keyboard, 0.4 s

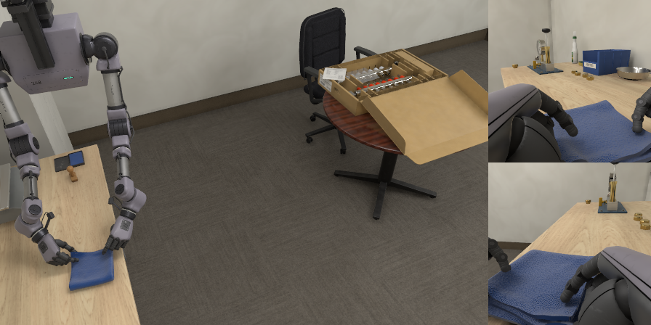R -720 1292 980, 62 77 15, 32 -8 -94, 17, tips 15 24 124, 22 69 125, 5 44 75, -11 40 66, -27 38 60. L -595 1280 1008, -56 76 -32, -19 26 95, 24, tips 15 -19 124, 23 -74 126, 5 -43 74, -11 -40 66, -27 -37 60. Base. Camera 1322, -3 65 76, 100 4 0

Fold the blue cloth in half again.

R> r2 w1 L> d1 s2
